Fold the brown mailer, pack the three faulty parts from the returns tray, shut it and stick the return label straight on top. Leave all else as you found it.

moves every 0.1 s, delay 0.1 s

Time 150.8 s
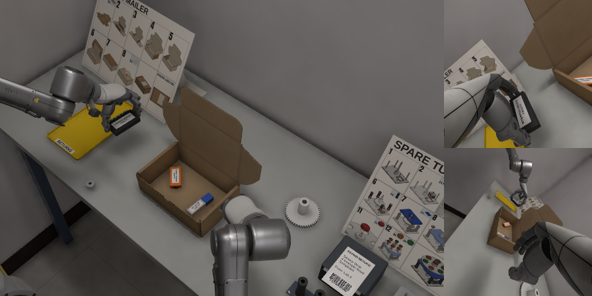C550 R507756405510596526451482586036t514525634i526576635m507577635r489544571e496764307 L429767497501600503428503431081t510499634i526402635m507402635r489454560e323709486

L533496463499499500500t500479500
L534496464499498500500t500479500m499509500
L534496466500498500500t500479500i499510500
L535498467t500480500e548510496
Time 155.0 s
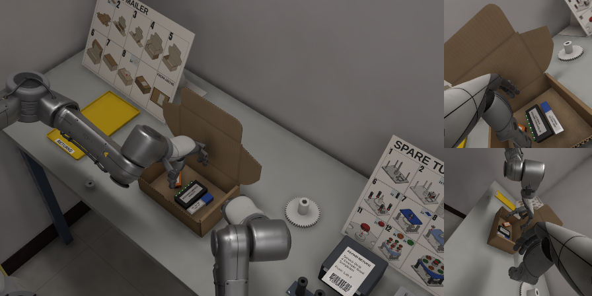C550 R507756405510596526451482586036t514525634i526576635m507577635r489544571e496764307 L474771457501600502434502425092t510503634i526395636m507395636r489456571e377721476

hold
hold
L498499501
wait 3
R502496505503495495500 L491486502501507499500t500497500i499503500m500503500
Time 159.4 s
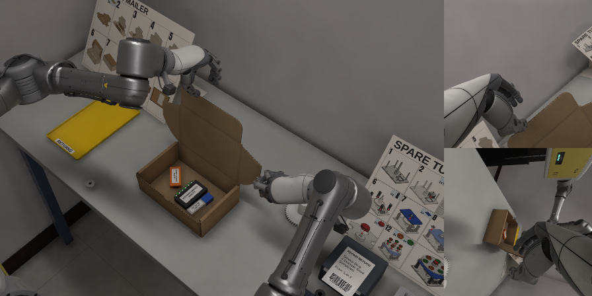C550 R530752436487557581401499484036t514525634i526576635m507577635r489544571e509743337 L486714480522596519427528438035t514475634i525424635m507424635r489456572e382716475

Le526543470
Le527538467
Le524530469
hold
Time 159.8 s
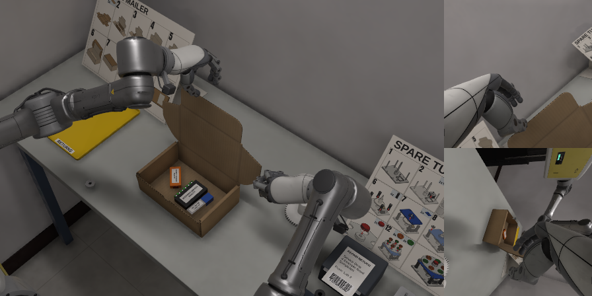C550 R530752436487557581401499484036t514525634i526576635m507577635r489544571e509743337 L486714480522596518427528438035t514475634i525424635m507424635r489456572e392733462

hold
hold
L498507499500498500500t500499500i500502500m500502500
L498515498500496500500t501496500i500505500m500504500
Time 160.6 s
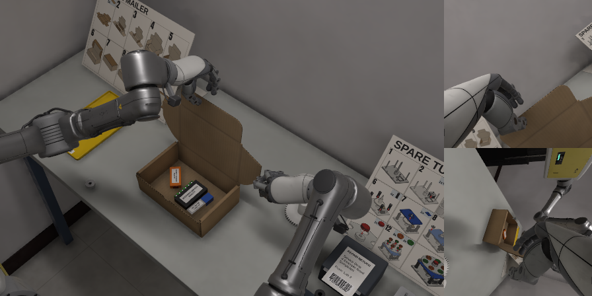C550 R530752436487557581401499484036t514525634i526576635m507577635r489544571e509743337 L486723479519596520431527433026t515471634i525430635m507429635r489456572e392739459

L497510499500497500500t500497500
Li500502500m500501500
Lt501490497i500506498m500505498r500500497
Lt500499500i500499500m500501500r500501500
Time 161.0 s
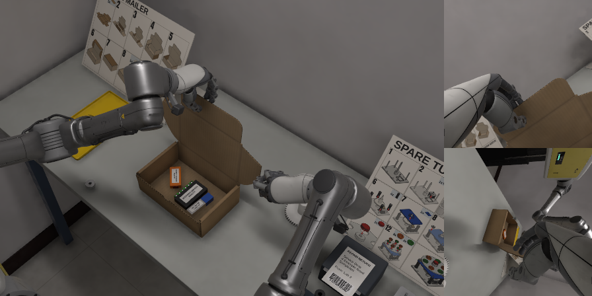C550 R530752436487557581401499484036t514525634i526576635m507577635r489544571e509743337 L485727479518596520434527430017t516466633i525434635m507432635r489456571e391741458

Lt500497500i500502500m500501500r500500499
Lt499505502i500498501m500499501r500500501
Lt500500501i500504500m500503501
Lt500497501i500504501m500504501r500500501
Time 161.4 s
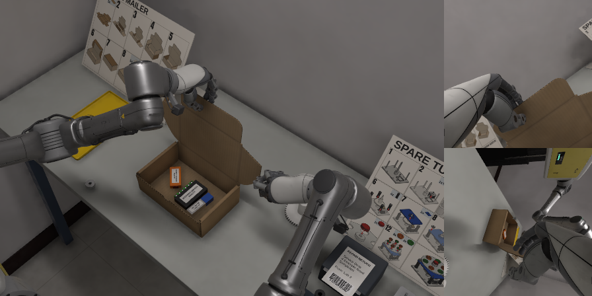C550 R530752436487557581401499484036t514525634i526576635m507577635r489544571e509743337 L485727479518596520433527430015t516466634i525435635m507434635r489457571e391741458

Lt501495500i500505500m500505500
Lt501495500i500506500m500506500
Lt501495500i500507500m500506500
Lt501496500i500506500m500505500
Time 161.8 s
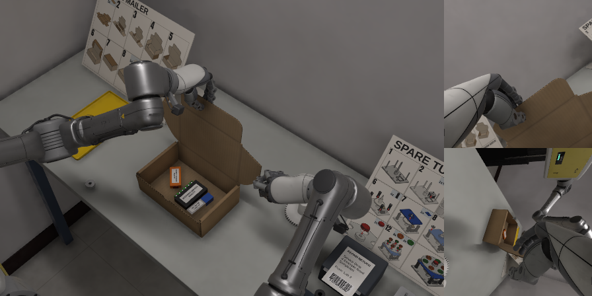C550 R530752436487557581401499484036t514525634i526576635m507577635r489544571e509743337 L485727479518596520433527430002t517460635i526442636m507441636r489457571e391741458

Lt501495500m500505500
Lt501493498i499506498m500503498
Lt502482493i497510496m499507496r500500497
Lt503473487i496515493m499511492
Lt503472487i496515493m499512493r500500497
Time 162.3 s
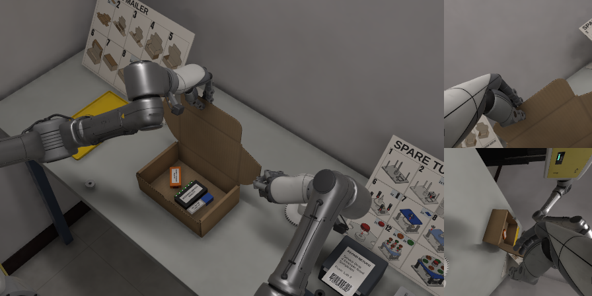C550 R530752436487557581401499484036t514525634i526576635m507577635r489544571e509743337 L485727479518596520433527430000t517458634i526444636m507444635r489457569e391741458

Lt503472487i496516493m499512493r500500497
L498498499t503473488m498512494r500500497
Lt503473488r500500497
Lt503473488r500499497
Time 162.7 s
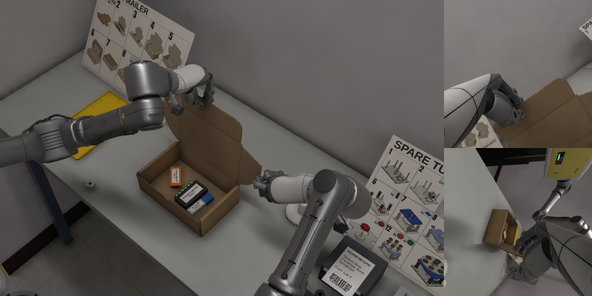C550 R530752436487557581401499484036t514525634i526576635m507577635r489544571e509743337 L485727479518596520434527430000t517458634i527444636m508444635r489457565e391741458

L498499499501500499500t503473488r500499497
L495499496506499495500t503473488r500499497
L492500493511498490500t503473488
L491501491513498488500t503473488r500499498
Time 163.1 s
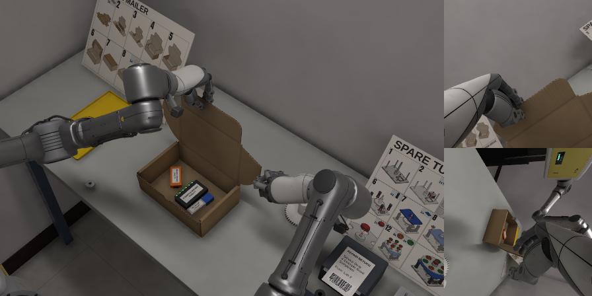C550 R530752436487557581401499484036t514525634i526576635m507577635r489544571e509743337 L485727478522594526436534431000t517458634i527444636m508444635r489455562e388745457

L490502492513499488500t503473488
L491503492513499488500t503473488r500498499
L492504492513499488500t503473488
L492505492514500488500t503473488
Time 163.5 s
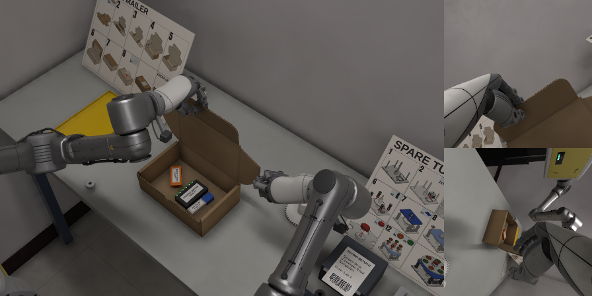C550 R530752436487557581401499484036t514525634i526576635m507577635r489544571e509743337 L482727475537582544446557439000t517458634i527444636m508444635r489454560e380754455

L491507491514501488500t504473488
L491510491514500488500t504473488e474518496
L491513491514500488500t504473488
L491517491514501488500t504473489i494517493
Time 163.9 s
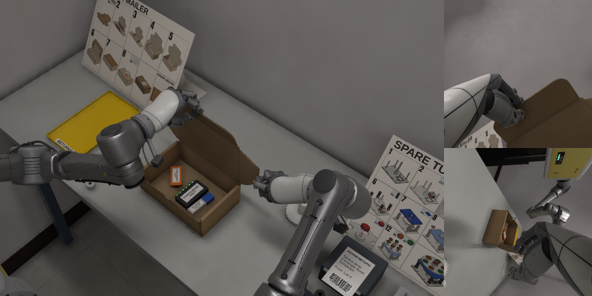C550 R530752436487557581401499484036t514525634i526576635m507577635r489544571e509743337 L478729470552560561460580455000t517457634i527444636m508443635r489453560e370762453

L491522491513500489500t504474489
L492527493512500489500t503475489m498514492
L494529495512500490500t503475489i494518492e478511496
L497530498512500490500t504475488
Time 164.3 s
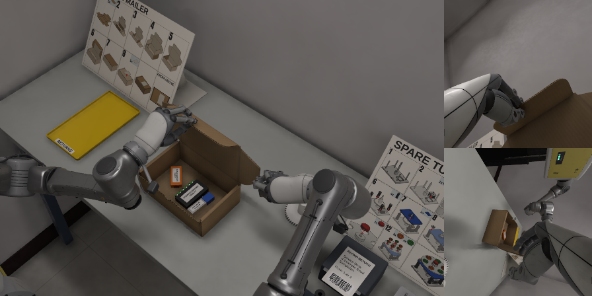C550 R530752436487557581401499484036t514525634i526576635m507577635r489544571e509743337 L475736467559541569473591469000t517457634i526444636m510443635r489453560e359770449

L498527500511501491500t504474488
L499518501507501495500t504473488i498516493
Lt504472487
L500505501t504472487
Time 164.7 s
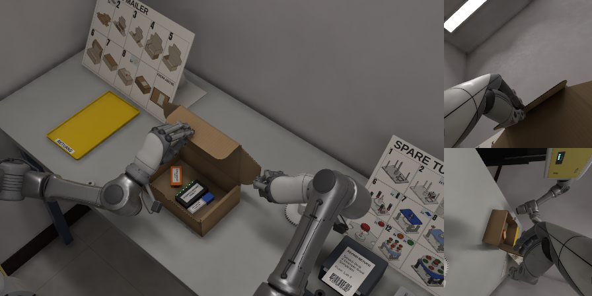C550 R530752436487557581401499484036t514525634i526576635m507577635r489544571e509743337 L475743466563523574484597483000t517459634i527444636m510443635r489453560e356770449

Lt504472487
Lt505471487
Lt504478492i495511496m496511495
Lt501492498i498504499m498503499
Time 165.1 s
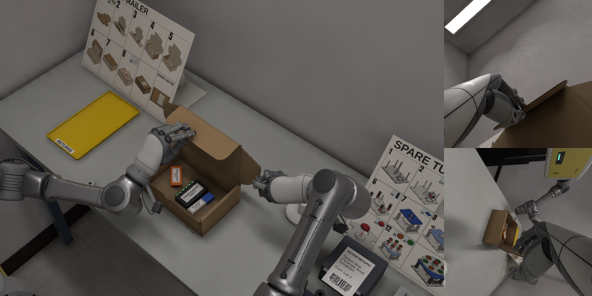C550 R530752436487557581401499484036t514525634i526576635m507577635r489544571e509743337 L475743466564523574485597483000t517459634i528444636m509443635r489453560e356770449

Lt500501500i500500499m501500500
Li501500500m501499500
Lt500500499i501499499m501499499
Lt500500499i501496500
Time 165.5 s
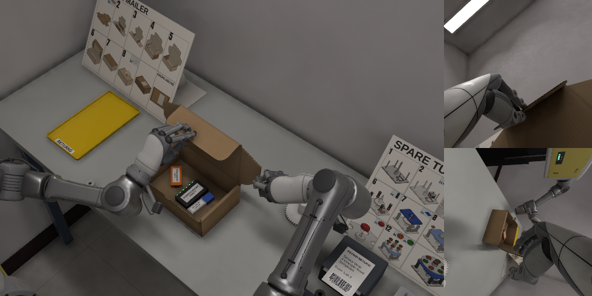C550 R530752436487557581401499484036t514525634i526576635m507577635r489544571e509743337 L475744466563524573484597482004t516462635i528443637m509442635r489453560e356771449

Lt500502499i501494500m501497499
Lt499505499i500491498m500493500r500501503
Lt499508500i499489496m499490501r500501506
Lt498509500i498481496m499489501r500501506
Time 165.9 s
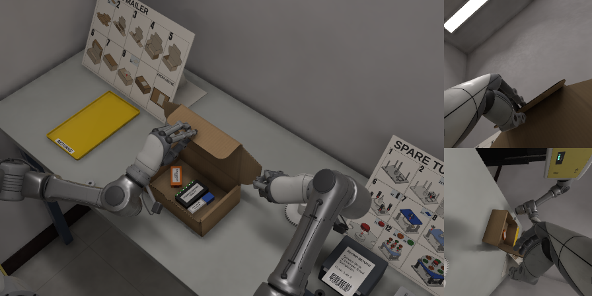C550 R530752436487557581401499484036t514525634i526576635m507577635r489544571e509743337 L475744466563524573483597482020t516468634i528432634m509432635r489454565e356771449

Lt499507501i497479497m497489501r500501506
Li497486499m497493500r500502505
L498498501499500501500t500501500i499502501m497497500
L495489498495501504500i500510502r500501502
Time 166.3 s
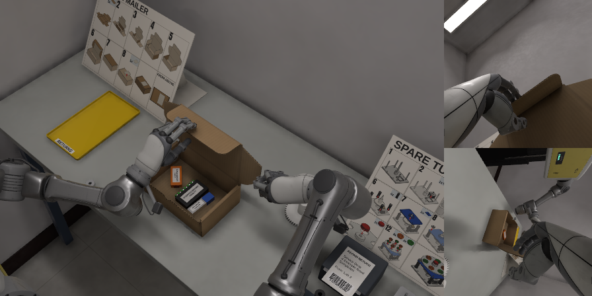C550 R530752436487557581401499484036t514525634i526576635m507577635r489544571e509743337 L475744466563527573481596481037t515473634i525419634m506421636r489456570e356771449

L491479494491502507500m499503500
L490473491490504510500i500505501m499504499e502498503
L490471491490506510500i500504500m501503499e505493508
L489472492490507511500i500502500m501502500e505489512
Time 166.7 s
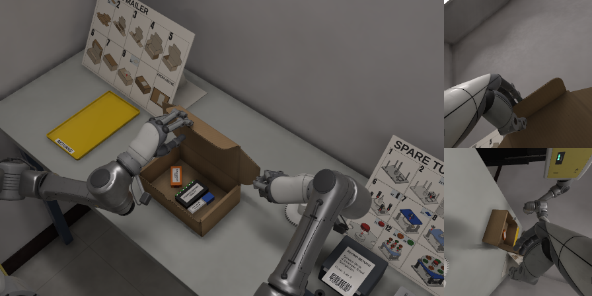C550 R530752436487557581401499484036t514525634i526576635m507577635r489544571e509743337 L471733463563547562466588468031t515473634i526427635m506425635r489456571e356770450

L487473494490508512500e505484516
L485480497490508512500e501482520
L483486500491508513500
L481491503492508514500
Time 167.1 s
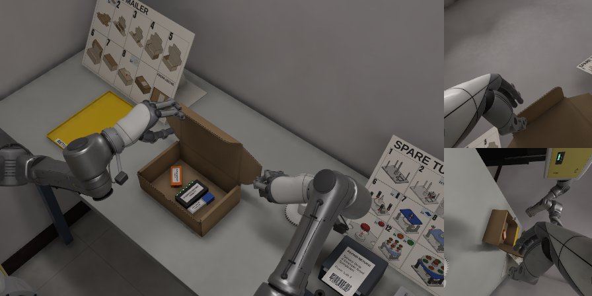C550 R530752436487557581401499484036t514525634i526576635m507577635r489544571e509743337 L466727461559564548448577463030t515473634i526427635m506426635r489456571e356762459

L480493504493508514500
L481494505493508514500
L481494505493508515500
L481495505494509515500
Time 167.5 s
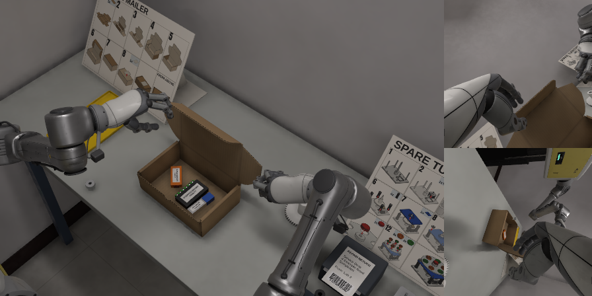C550 R530752436487557581401499484036t514525634i526576635m507577635r489544571e509743337 L457725463547582532426557464030t515473634i526427635m506426635r489456571e351752469

L482496506495509514500
L483497507496510513500
L484499509498510512500
L485501510500511511500
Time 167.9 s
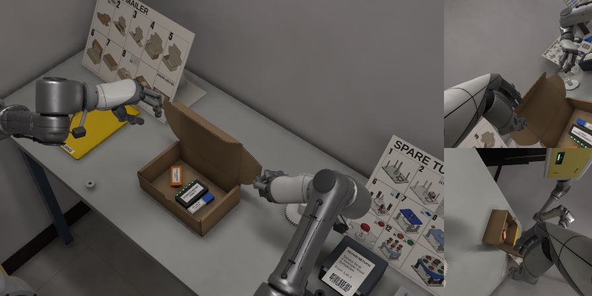C550 R530752436487557581401499484036t514525634i526576635m507577635r489544571e509743337 L450725466536590524413541473030t515473634i526427635m506426635r489456571e344740477

L486503510501513510500
L487504512503513510500
L489506513504514509500
L490507514505515507500
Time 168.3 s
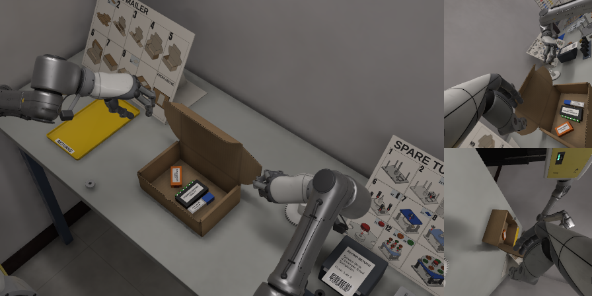C550 R530752436487557581401499484036t514525634i526576635m507577635r489544571e509743337 L444728472525594522404527496030t515473634i526427635m506426635r489456571e334731481

L489508514506515507500
L489508514506515506500
L491508514506515505500
L492509514507515504500
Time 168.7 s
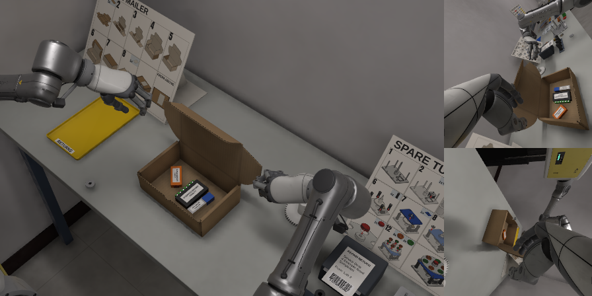C550 R530752436487557581401499484036t514525634i526576635m507577635r489544571e509743337 L440732478522594526404517521030t515473634i526427635m506426635r489456571e326724483

L492509513507515503500
L492509513508515501500
L493509513508515500500
L494510512508515498500
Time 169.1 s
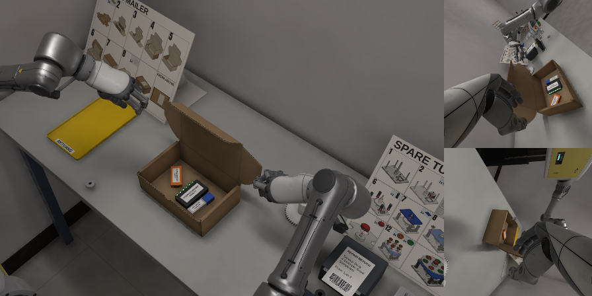C550 R530752436487557581401499484036t514525634i526576635m507577635r489544571e509743337 L438736485528591531411512545030t515473634i526427635m506426635r489456571e320720483

L495510512508515497500
L495509512508515496500
L496509512508515495500
L496510512508515495500
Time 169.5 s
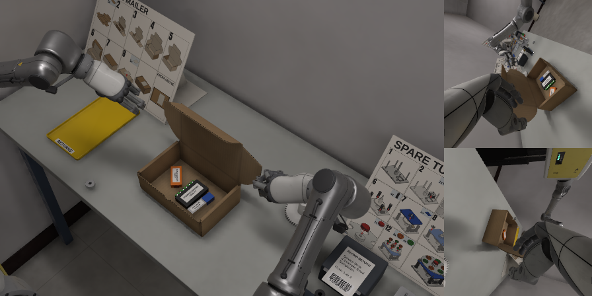C550 R530752436487557581401499484036t514525634i526576635m507577635r489544571e509743337 L437740490540585534423511563030t515473634i526427635m506426635r489456571e314720482

L496510512508515495500
L496510512508515495500
L497510512508516495500
L498510512508516495500
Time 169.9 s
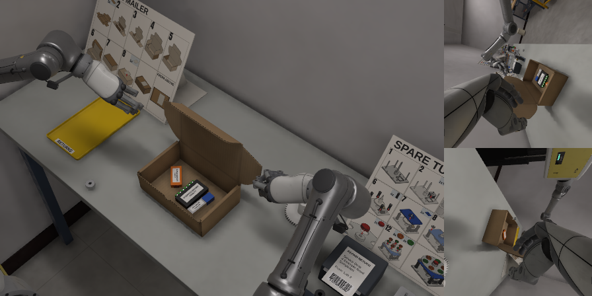C550 R530752436487557581401499484036t514525634i526576635m507577635r489544571e509743337 L436744495554577533441508580030t515473634i526427635m506426635r489456571e312722481

L500508513507515495500
L503507513506515495500
L505506513505516494500
L506507513505517494500
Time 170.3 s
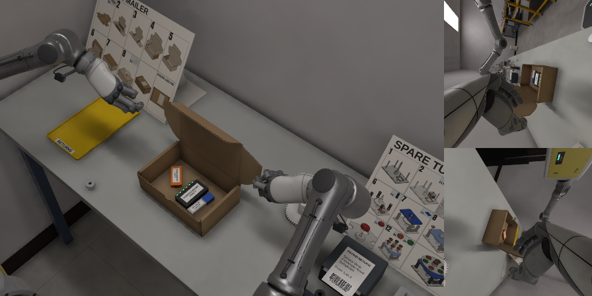C550 R530752436487557581401500484036t514525634i526576635m507577635r489544571e509743337 L438748501569568523465504594030t515473634i526427635m506426635r489456571e317726480

L508506514504516494500
L510505514503516495500
L511505514503516495500
L511506514504516494500
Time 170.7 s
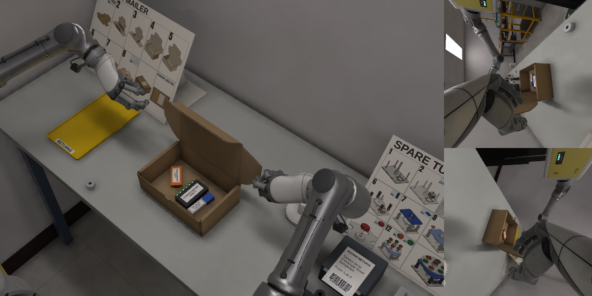C550 R530752436487557581401500484036t514525634i526576635m507577635r489544571e509743337 L443751507579560507490501600030t515473634i526427635m506426635r489456571e330729482

L511505512503515494500
L507502506502510497500
Le512494502
hold
